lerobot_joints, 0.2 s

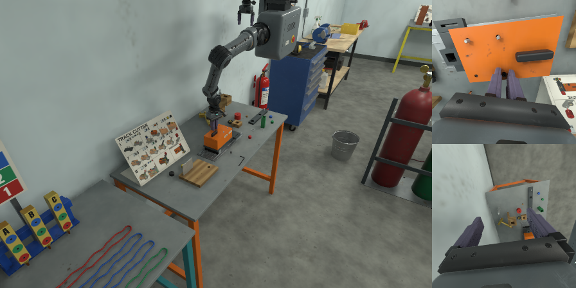R joints -14 141 48 129 -68 51 78, 340 -219 643, 0 0 -100, -100 0 0, 94. L joints -6 90 -55 115 -31 -23 86, 180 464 134, 1 1 -100, 28 96 1, 15. Torso joints 697. Base. Camera -689 1750 1079, 46 -68 -57, -84 -55 -1
{"right_j1.pos": -13.7, "right_j2.pos": 141.0, "right_j3.pos": 48.1, "right_j4.pos": 128.8, "right_j5.pos": -67.5, "right_j6.pos": 50.6, "right_j7.pos": 78.4, "right_grip.pos": 100, "left_j1.pos": -6.3, "left_j2.pos": 89.5, "left_j3.pos": -54.9, "left_j4.pos": 115.1, "left_j5.pos": -31.1, "left_j6.pos": -22.9, "left_j7.pos": 86.2, "left_grip.pos": 16, "t1.pos": 697.5, "forward.pos": 0.0, "left.pos": 0.0, "turn_left.pos": 0.0}

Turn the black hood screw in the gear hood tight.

{"right_j1.pos": -13.7, "right_j2.pos": 141.0, "right_j3.pos": 48.1, "right_j4.pos": 128.8, "right_j5.pos": -67.6, "right_j6.pos": 50.6, "right_j7.pos": 78.4, "right_grip.pos": 100, "left_j1.pos": -6.3, "left_j2.pos": 90.4, "left_j3.pos": -54.9, "left_j4.pos": 116.6, "left_j5.pos": -31.2, "left_j6.pos": -23.3, "left_j7.pos": 87.1, "left_grip.pos": 16, "t1.pos": 697.5, "forward.pos": 0.0, "left.pos": 0.0, "turn_left.pos": 0.0}
